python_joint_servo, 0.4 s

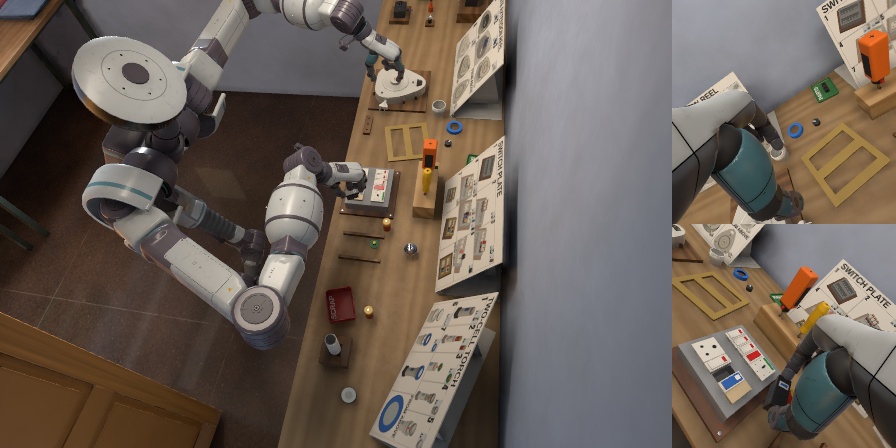R joints 116 31 -93 128 48 -76 77, 587 88 161, 3 3 -100, 90 44 4, 23, tips 21 28 153, 23 87 154, 9 55 79. L joints 149 89 -113 116 76 -64 31, 640 502 256, 0 0 -100, -100 -1 0, 41, tips 21 -16 153, 21 -101 154, 9 -54 92. Torso joints 432. Base. Camera 845 -699 1335, -21 48 -85, 97 19 -13
right.servo_j([2.028, 0.547, -1.630, 2.232, 0.845, -1.318, 1.338])
right.gripper.move(0.023)
right.move_thumb(0.021, 0.028, 0.153)
right.move_index(0.023, 0.087, 0.154)
right.move_middle(0.009, 0.055, 0.079)
left.servo_j([2.598, 1.549, -1.976, 2.022, 1.321, -1.123, 0.544])
left.gripper.move(0.041)
left.move_thumb(0.021, -0.016, 0.153)
left.move_index(0.021, -0.101, 0.154)
left.move_middle(0.009, -0.054, 0.092)
torso.move(0.432)
base.move(0.000, 0.000, 0.000)

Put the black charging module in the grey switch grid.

right.servo_j([1.994, 0.245, -1.672, 2.090, 0.786, -1.678, 1.822])
right.gripper.move(0.008)
right.move_thumb(0.023, 0.049, 0.148)
right.move_index(0.026, 0.066, 0.149)
left.servo_j([2.599, 1.549, -1.975, 2.025, 1.320, -1.125, 0.546])
left.move_middle(0.009, -0.055, 0.092)
